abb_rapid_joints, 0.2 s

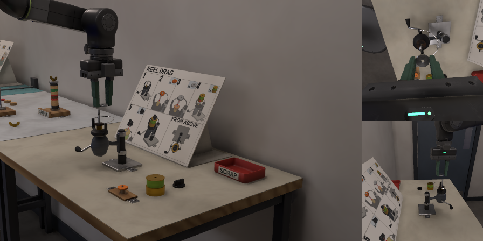R joints -27 43 58 0 78 -82, 628 213 210, 0 0 -100, 95 31 0, 29. Torso joints 488. Camera 364 -1087 469, 35 91 -23, 93 -36 1
MoveAbsJ [-26.6,43.3,58.3,0.3,78.5,-81.8], vmax, fine, tool0;
g_MoveTo 28.5;
Set_torso [488.3];

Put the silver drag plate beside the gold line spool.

MoveAbsJ [-23.6,43.5,56.8,0.2,79.8,-84.7], vmax, fine, tool0;
g_MoveTo 24.8;
